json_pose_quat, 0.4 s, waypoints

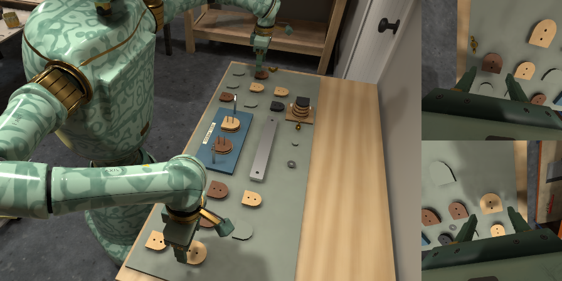R 466 -380 67, 0 0 -100, 0 -100 0, 68. L 469 379 69, 1 0 -100, 0 -100 0, 65. Base. Camera 613 -673 686, -22 68 -70, 95 31 0
{"right": {"position": [0.466, -0.380, 0.067], "rotation": [0.001, -1.000, 0.001, 0.002], "gripper": 0.068}, "left": {"position": [0.469, 0.379, 0.069], "rotation": [0.001, -1.000, 0.002, -0.003], "gripper": 0.065}, "base": [0.000, 0.000, 0.000]}

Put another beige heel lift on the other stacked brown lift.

{"right": {"position": [0.468, -0.380, 0.049], "rotation": [-0.001, -1.000, 0.005, -0.003], "gripper": 0.063}, "left": {"position": [0.469, 0.379, 0.068]}}
